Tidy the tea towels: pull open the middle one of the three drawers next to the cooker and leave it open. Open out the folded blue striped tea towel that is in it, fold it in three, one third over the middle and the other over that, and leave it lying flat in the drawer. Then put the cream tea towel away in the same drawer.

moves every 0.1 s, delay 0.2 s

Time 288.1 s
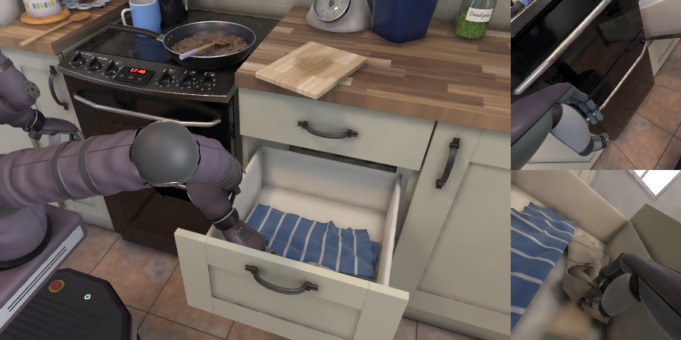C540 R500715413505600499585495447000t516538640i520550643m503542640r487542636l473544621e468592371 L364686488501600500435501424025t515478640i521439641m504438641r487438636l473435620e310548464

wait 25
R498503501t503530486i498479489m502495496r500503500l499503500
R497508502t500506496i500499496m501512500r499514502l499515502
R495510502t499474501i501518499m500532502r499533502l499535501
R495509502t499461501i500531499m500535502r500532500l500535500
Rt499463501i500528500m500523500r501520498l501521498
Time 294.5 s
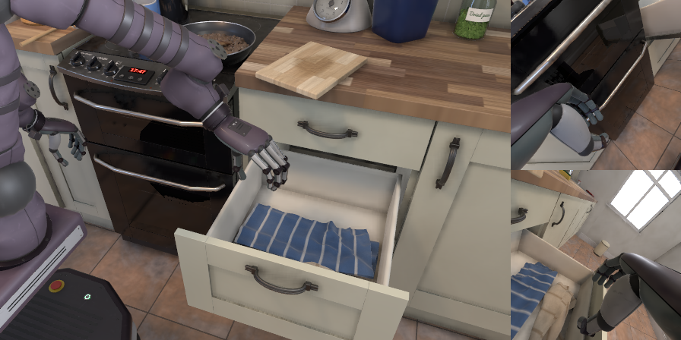C540 R505642416519598493589480459070t515499640i521584641m504585640r487585636l472587621e412537388 L364686488501600500435501424025t515478640i521439641m504438641r487438636l473435620e310548464

done
